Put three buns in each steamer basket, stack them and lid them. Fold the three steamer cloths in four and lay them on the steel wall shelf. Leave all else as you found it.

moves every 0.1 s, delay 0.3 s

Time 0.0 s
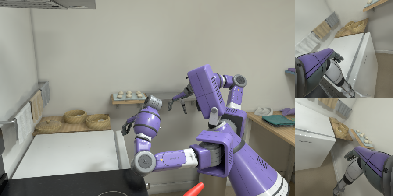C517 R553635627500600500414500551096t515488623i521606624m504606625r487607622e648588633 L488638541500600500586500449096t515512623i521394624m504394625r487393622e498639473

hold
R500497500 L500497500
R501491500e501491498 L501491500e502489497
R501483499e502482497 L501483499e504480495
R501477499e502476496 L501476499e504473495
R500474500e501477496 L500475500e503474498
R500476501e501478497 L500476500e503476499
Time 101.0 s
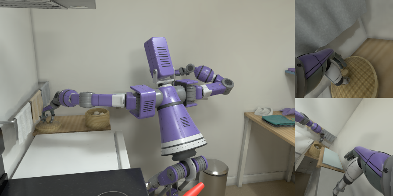C517 R539607709454588509413453517096t515488623i521606624m504606625r487607622e646605678 L328667653491600502599509487036t515478624i524428625m506427626r490460566e413610600

hold
L500502500
L500503500
L500503500
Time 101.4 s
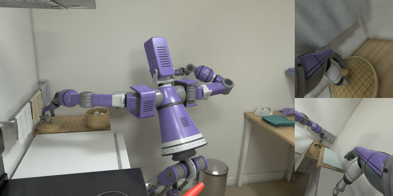C517 R539607709454588509413453517096t515488623i521606624m504606625r487607622e646605678 L328667653491600502599509487036t515478624i524428625m506427626r490460566e413610600

L500503500
hold
L500500500
hold
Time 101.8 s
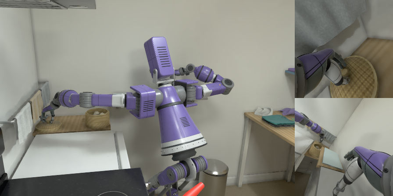C517 R539607709454588509413453517096t515488623i521606624m504606625r487607622e646605678 L328668653491600502599509487036t515478624i524428625m506427626r490460566e413610600

hold
Lt501501500
hold
Lt500501500
Lt500499500i500501500m500501500
L501500500t500498500
L501501501499500500500t500491499i500504500m500504499r500500499
L501502501t501485497i499507499m500508498r500500497
Lt501483496i499509498m500509497
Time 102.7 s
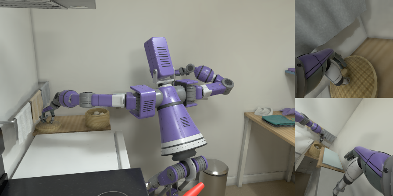C517 R539607709454588509413453517096t515488623i521606624m504606625r487607622e646605678 L328668653491600502599509487035t515479624i524428625m506428625r490460566e413610600

Lt500505501i500499500m500499501r500500502
Lt499511502i501496501r500500503
Lm500497502
Lt499504501m500504500
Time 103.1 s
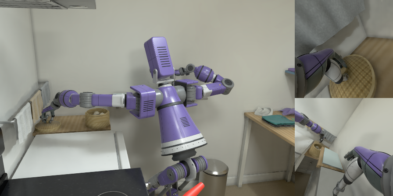C517 R539607709454588509413453517096t515488623i521606624m504606625r487607622e646605678 L328669653491600501599509487016t516466622i523435624m506435624r490460563e413610600

hold
Lm500505500
Li500501500m500505500
Lt500496499i500503499m500502499
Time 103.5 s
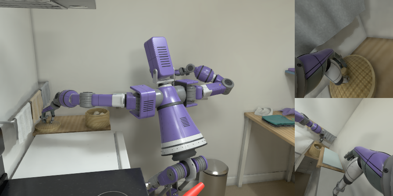C517 R539607709454588509413453517096t515488623i521606624m504606625r487607622e646605678 L328668653491600501599509487027t515474624i524431626m506434625r490460566e413610600

Lt501489498i499506499m500504498r500500497
Lt501483495i499508498m500507496
Lr500500497
L500500500t501488496i499506498m500508497r500500497
Lt501489497r500500497
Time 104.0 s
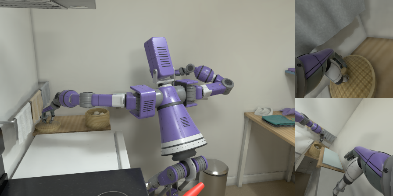C517 R539607709454588509413453517096t515488623i521606624m504606625r487607622e646605678 L328669653491600501599509487017t516468623i523435625m506437625r490460565e413610601

Lr500500497
Lr500500497
hold
L500498500r500499498
L501494500
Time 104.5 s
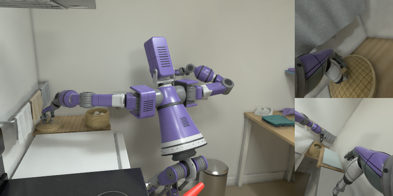C517 R539607709454588509413453517096t515488623i521606624m504606625r487607622e646605678 L328669653491600501599509487014t516467623i523437624m506438625r490460560e413610600

L504490500
L509488501t500488496r500499498
L515488501
L521490502
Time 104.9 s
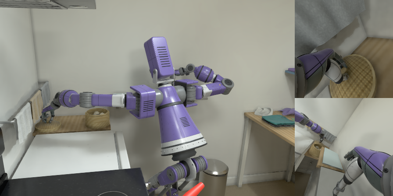C517 R539607709454588509413453517096t515488623i521606624m504606625r487607622e646605678 L329667653491600501599509487015t516467623i523437624m506438625r490459558e413609599

L525491502r499499499
L525491502
L523489502500502499500
L523487502500505499500
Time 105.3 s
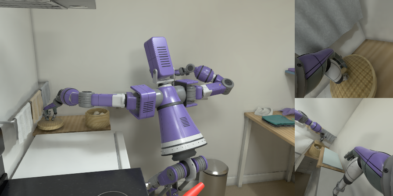C517 R539607709454588509413453517096t515488623i521606624m504606625r487607622e646605678 L334663654491600501599509487014t516467623i523437624m506438625r490458556e413608594

L522485502500507499500
L522483502500508499500
L521482502500509499500
L520481503500509500500
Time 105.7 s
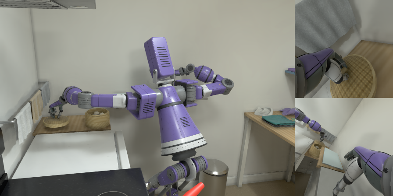C517 R539607709454588509413453517096t515488623i521606624m504606625r487607622e646605678 L345658655491600501598509483014t516467623i523437624m506438624r489457555e414606585

L518483503500508500500
L515486503500507499500
L512489502500506499500
L509492501500504500500
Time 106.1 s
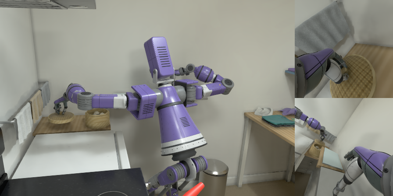C517 R539607709454588509413453517096t515488623i521606624m504606625r487607622e646605678 L353652657492600502596509472014t516467623i523437624m506438624r489457555e415606581

L506495500500502500500
hold
hold
L500499501
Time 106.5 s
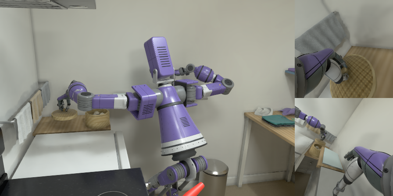C517 R539607709454588509413453517096t515488623i521606624m504606625r487607622e646605678 L358647658492600503593509464014t516467623i523437624m506438624r489457555e416606578

L503497501500502500500
L507495502500503500500
L513492503500504500500
L517489504500505500500
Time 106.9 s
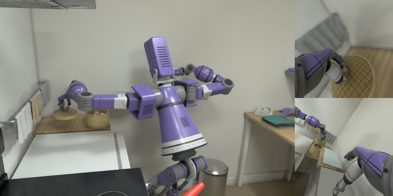C517 R539607709454588509413453517096t515488623i521606624m504606625r487607622e646605678 L359646658492600503593508463014t516467623i523437624m506438624r489457555e416606578

L521486505500507500500
L525484505500509500500
L528486505500509499500
L530489505500509499500
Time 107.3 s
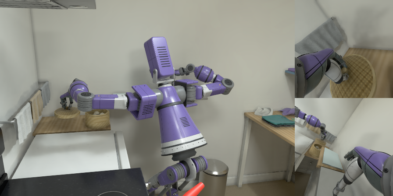C517 R539607709454588509413453517096t515488623i521606624m504606625r487607622e646605678 L364643659492600503590509458014t516467623i523437624m506438624r489457555e416605577

L530493506500509500500
L531497508500508500500
L531499509500508499500
L531498509500508499500
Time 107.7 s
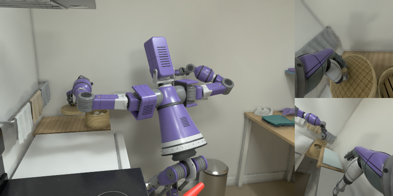C517 R539607709454588509413453517096t515488623i521606624m504606625r487607622e646605678 L375638662493600504584508447014t516467623i523437624m506438624r489457555e417605574

L530498508500508500500
L531499507500508500500
L531499507500508500500e501496501
L530498507500508499500e500495502
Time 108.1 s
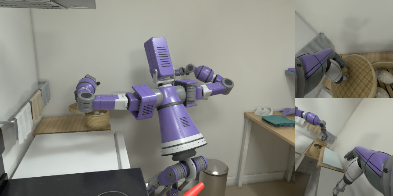C517 R539607709454588509413453517096t515488623i521606624m504606625r487607622e646605678 L387637666493600505578508438014t516467623i523437624m506438624r489457555e417605573

L531498507500509499500e500496503
L531501506500508499500
L526503505500507500500
L520506504500505500500
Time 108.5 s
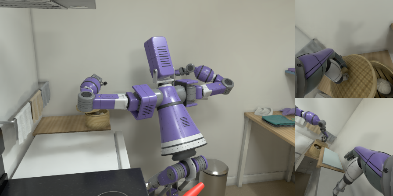C517 R539607709454588509413453517096t515488623i521606624m504606625r487607622e646604678 L400636669494600506570509429014t516467623i523437624m506438624r489457555e417604574

L511509503500503500500
L505510501
L501506500
hold
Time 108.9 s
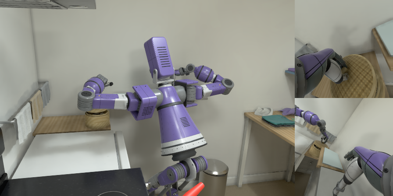C517 R539607709454588509413453517096t515488623i521606624m504606625r487607622e646605678 L411637672495600507563509422014t516467623i523437624m506438624r489457555e417604575

hold
hold
L501502500499500500500
L502504500498500500500
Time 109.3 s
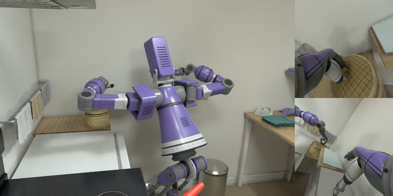C517 R539607709454588509413453517096t515488623i521606624m504606625r487607622e646605678 L412640672495600507562509422014t516467623i523437624m506438624r489457555e417604575

L503505500
L502505500499500500500
L501505500
L501505500
L501505500
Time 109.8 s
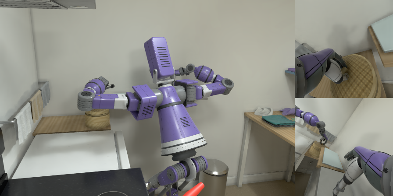C517 R539607709454588509413453517096t515488623i521606624m504606625r487607622e646605678 L413641672495600505562507422014t516467623i523437624m506438624r489457555e417604576

L500505500
L499505500
L500505499
L500505500
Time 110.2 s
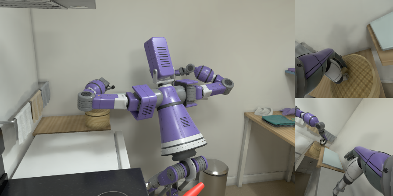C517 R539607709454588509413453517096t515488623i521606624m504606625r487607622e646605678 L413644672495600505562507422014t516467623i523437624m506438624r489457555e417605576

L500505500
L500504500
L500500500
hold
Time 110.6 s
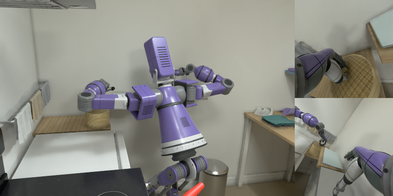C517 R539607709454588509413453517096t515488623i521606624m504606625r487607622e646605678 L413646672495600505562507422014t516467623i523437624m506438624r489457555e417605576

hold
L500500500
hold
hold
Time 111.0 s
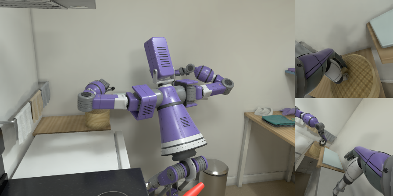C517 R539607709454588509413453517096t515488623i521606624m504606625r487607622e646605678 L413646672495600505562507422016t516468623i523436625m506438625r489457555e417605576

Lt500494498i500503500m500504499
Lt500499500i500500501m500501500
Lt500501500i500499500m500499500
Lt500501500i500498500m500498500
Lt500502500i500498500m500498500
Lt500503500i500497500m500497500
Lt500508501i500494500m500493500r500501504
Lm500493500r500501505
Lt500507501r501501505
Lt499506501r501501506
Lm500499500
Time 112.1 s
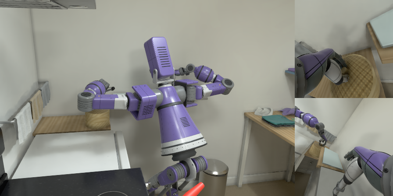C517 R539607709454588509413453517096t515488623i521606624m504606625r487607622e646605678 L413646672495600505562507422027t516473624i523431625m506432625r489458557e417605576

Lt499504500r500501504
Lt500504500
hold
Lr500500501
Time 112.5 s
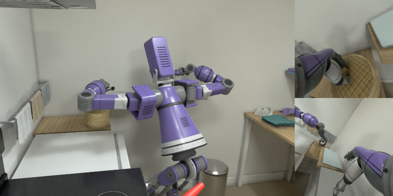C517 R539607709454588509413453517096t515488623i521606624m504606625r487607622e646605678 L413645672495600505562507422035t515479624i524429625m506428625r490459564e417605576

Lt500501500
hold
L500497500t500500501
L500491500t500499500
L500482500t500498500
L502474499i500499501
L507470496503501502500m500499501
